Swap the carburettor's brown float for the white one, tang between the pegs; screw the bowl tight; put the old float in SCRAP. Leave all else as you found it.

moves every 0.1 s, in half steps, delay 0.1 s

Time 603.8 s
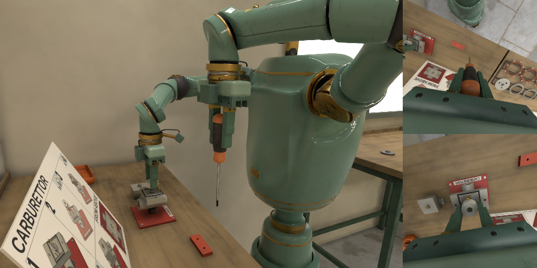C513 R465587438500600501546501411034e478518507 L512538383501600499559499419029e569481340

R500510500
R500508502
R500506502
R500506500
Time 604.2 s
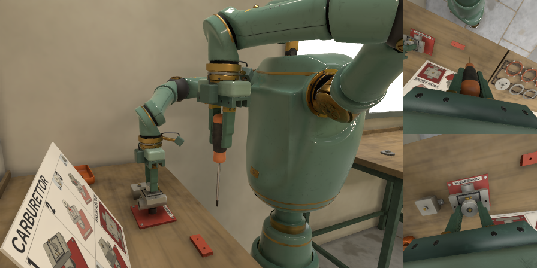C513 R465589438500600501546501411034e478519507 L512538383501600499559499419029e569481340

R500506500
hold
hold
R500500502500500500516
hold
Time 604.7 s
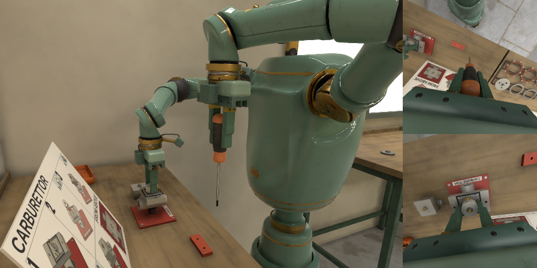C513 R465590437500600501546501411034e478520507 L512538383501600499559499419029e569481340

hold
hold
R502496500
R502490500
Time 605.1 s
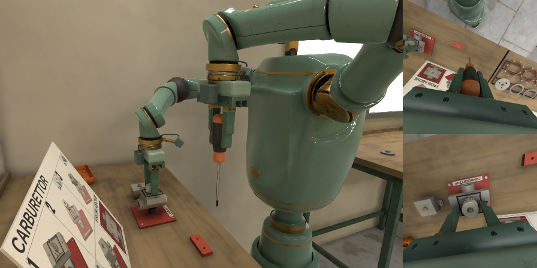C513 R465590438500600501546501411050e478520507 L512538383501600499559499419029e569481340

R500480502498496500500
R498470506500488500500
R494466514500476500500
R489466522500462500500
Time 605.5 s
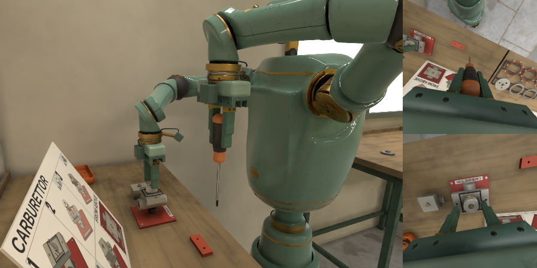C513 R465585438500600501552501415050e478518508 L512538383501600499559499419029e569481340

R483472535500448500508
R479482545500438500500
R476492553500432500510
R472498559500430500500
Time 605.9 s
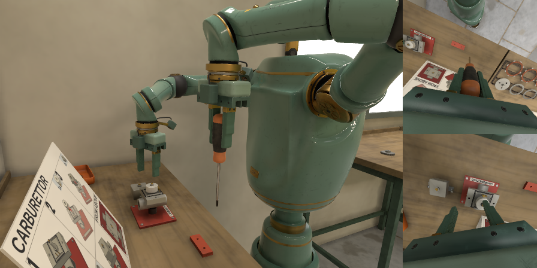C513 R460580447500600500583500444068e476517516 L512538383501600500559499419029e569481340

R472500559502432500509
R472502557502432500500
R472508555500432500503
R474516553500432500500
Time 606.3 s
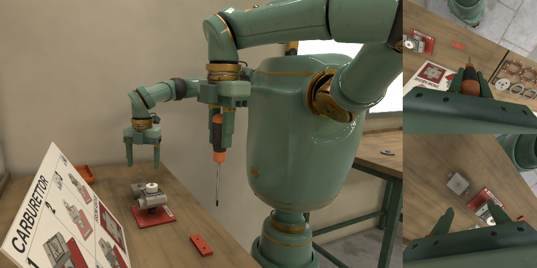C513 R454581459500600500600500494080e476521527 L512538383501600500559499419029e569481340

R478528547500438502500
R481542537500450502500
R487550524500464500500
R494550514500478500500
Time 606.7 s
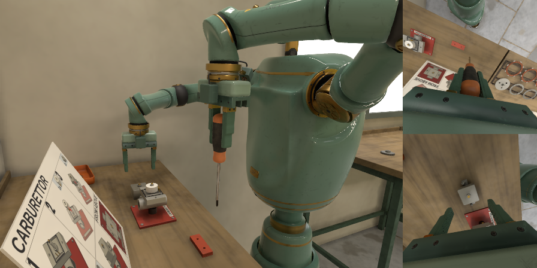C513 R449588468499600499593501536080e478528535 L512538383501600499559499419029e569481340

R498542508500490502500
R500528504500496502500
R500516500
hold
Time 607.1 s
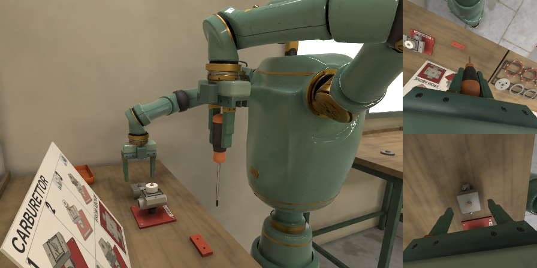C513 R449596470499600499590501543080e479534536 L512538383501600499559499419029e569481340

hold
hold
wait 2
R502506498
R502516496
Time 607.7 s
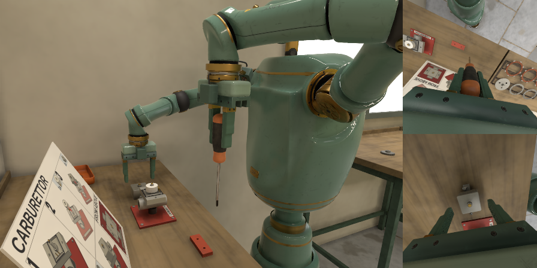C513 R449597470499600499590501543080e479534536 L512538383501600499559499419029e569481340

R502526496
R502534494
R502536498502500500500
R502534500
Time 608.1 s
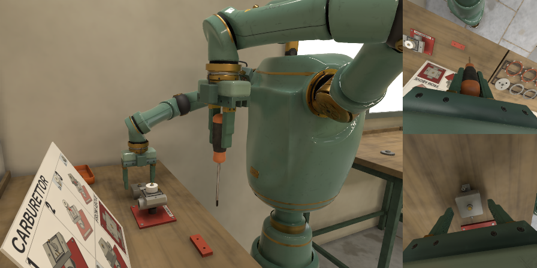C513 R449604468499600500590501543080e480537534 L512538383501600499559499419029e569481340

R500524500
R502516500
R500508500
hold
